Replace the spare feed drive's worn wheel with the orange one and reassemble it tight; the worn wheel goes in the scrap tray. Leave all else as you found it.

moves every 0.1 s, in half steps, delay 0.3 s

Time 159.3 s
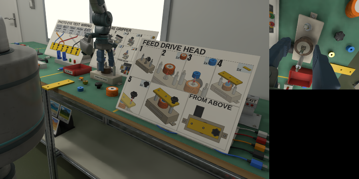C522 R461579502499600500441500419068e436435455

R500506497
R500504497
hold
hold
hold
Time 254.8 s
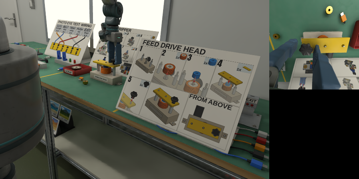C522 R474568504500600499441501581050e440432451

R494498485498426501500
R497498482500428500500
R497496480500428500500
R500496482500428500500
R502498484500428500500
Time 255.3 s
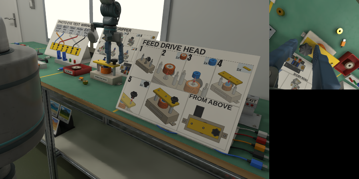C522 R471568500500600499402500518050e439429450

R505500483500426500500
R507498483500426500500
R509496486499428502500
R509496487499428502500
R510498488500428500500
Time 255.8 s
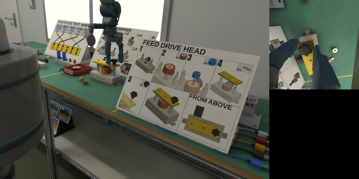C522 R472568496500600500413500451050e439428447

R511498491500428500500
R512498492500426500500
R513498494499426498500
R515498495499428498500
R516498497500430500500
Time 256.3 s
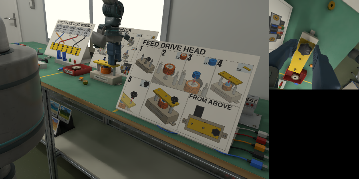C522 R475568493499600500463500407050e441427446

R514498500500438500500
R508498501500450500500
R504498501500462500500
R504498499500474500500
R503498499501488498500
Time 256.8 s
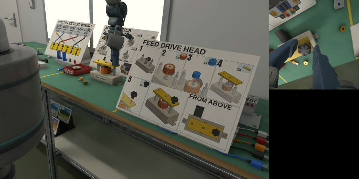C522 R479568493500600499521499402050e443428445

hold
R498498499500500500500
hold
hold
R498496504502500501496
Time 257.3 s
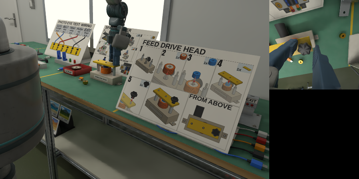C522 R480568493500600499541499409050e444429446

R496496509503500499490
R494496508
R494498504
hold
R498498499
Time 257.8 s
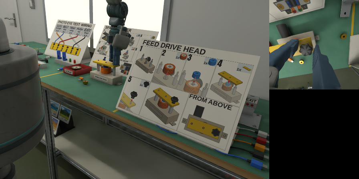C522 R480568495500600500541500409041e444429446

R498496499500500500493
hold
R499494497500500500494
hold
R499494497502500501494
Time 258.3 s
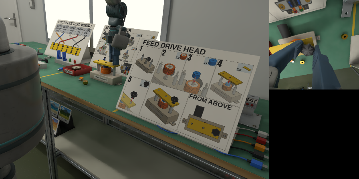C522 R479568495500600500541500409034e443429446

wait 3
R499496497502508501500
R497496497502516501500
R497496497502524501500
R494496498502532501500
R492496498502542501500
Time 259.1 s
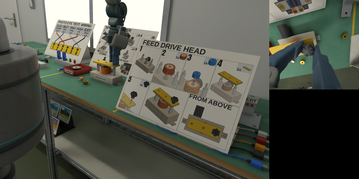C522 R479568495500600500539499408033e443429447

R492496498502548500500
R492494499502550500500
R492494499502552500500
R492492500502552500500
R494492501502550500500
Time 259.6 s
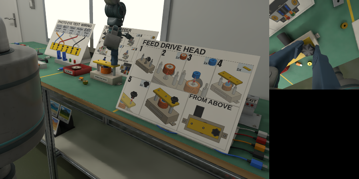C522 R477568495500600500507499400033e442429447

R494492501502550500500
R495494504502552499500
R495494504503552501500
R494494506503552501500
R496494505502552499500
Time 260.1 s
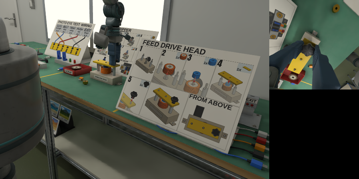C522 R475568496500600499460499408033e441429447

R495494504502550499500
R497494506503550500500
R498494506503552500500
R498494506501552498500
R499494506501550498500
